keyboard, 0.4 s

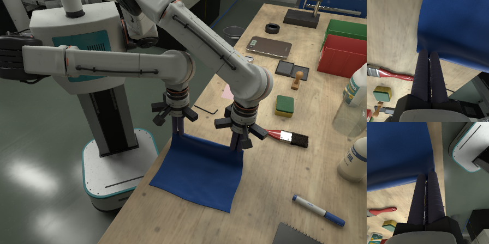R -19 595 555, 1 100 0, -98 1 -18, 9. L 162 596 486, 0 100 0, -99 0 -17, 9. Camera 1565, -1 71 71, 100 1 0

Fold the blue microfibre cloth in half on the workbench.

R> a1 r6 s8 x4 L> a2 r6 s8 x4
